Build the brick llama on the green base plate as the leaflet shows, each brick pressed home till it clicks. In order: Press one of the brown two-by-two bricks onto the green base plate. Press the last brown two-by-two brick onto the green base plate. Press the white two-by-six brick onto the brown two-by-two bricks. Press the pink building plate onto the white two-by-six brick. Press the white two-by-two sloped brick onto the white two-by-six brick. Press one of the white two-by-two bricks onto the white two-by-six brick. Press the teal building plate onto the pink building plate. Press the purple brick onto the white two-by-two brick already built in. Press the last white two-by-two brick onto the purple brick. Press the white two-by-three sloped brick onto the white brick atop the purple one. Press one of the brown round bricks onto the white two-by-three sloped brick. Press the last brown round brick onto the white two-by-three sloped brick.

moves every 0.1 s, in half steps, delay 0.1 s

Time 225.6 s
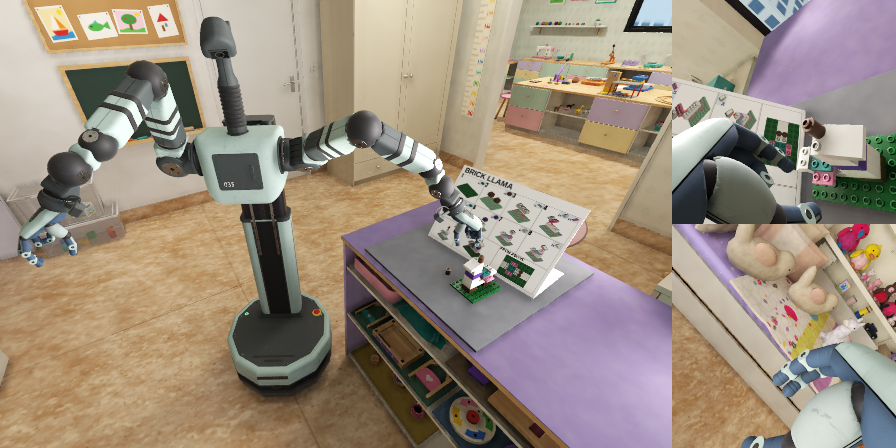C532 R345601385500600500413500450047t513509604i520569605m505569605r492534555e383526464 L595648447501600499402501521019t513483604i513438605m505463562r492466555e516557448

L475578526503468501500
L481570516503478501500
L489556510500488500500
L494542505500494500500
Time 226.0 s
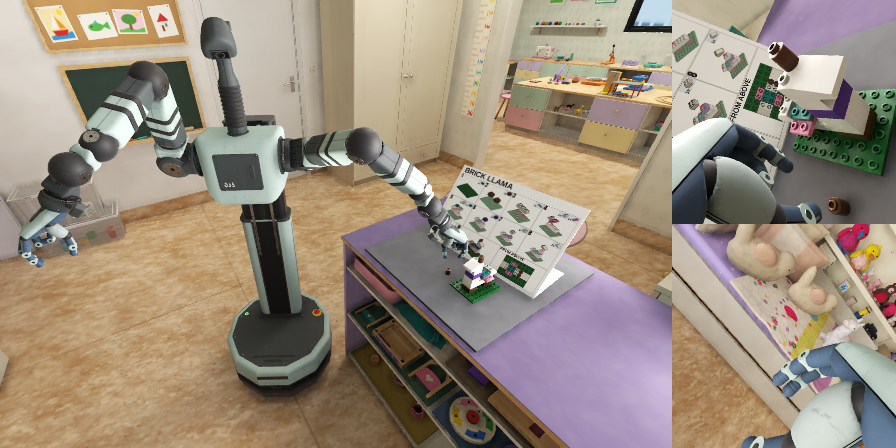C532 R345601385500600501413500450047t513509604i520569605m505569605r492534555e383526464 L591662450500600500400500504020t513483604i513438605m505463562r492466556e516564444

L497528504
L497514504
hold
hold
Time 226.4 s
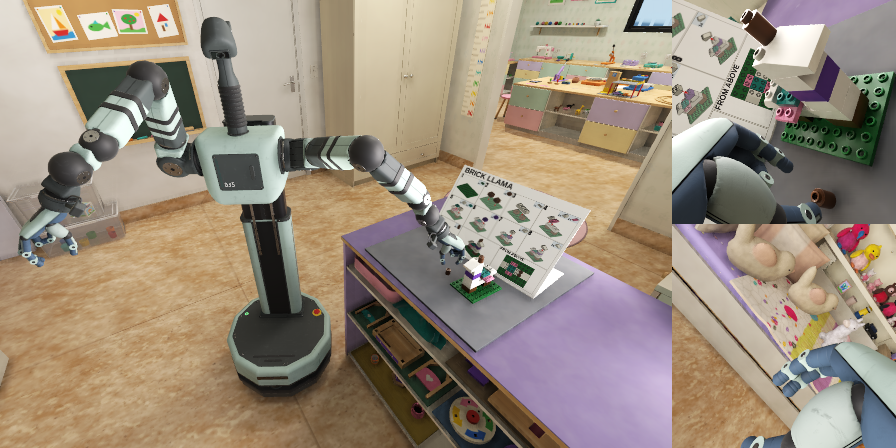C532 R345601385500600500413500450047t513509604i520569605m505569605r492534555e383526464 L591667451500600500400500503020t513483604i513438605m505463562r492466556e518569443

hold
hold
L500506504
L504516507
L503520510
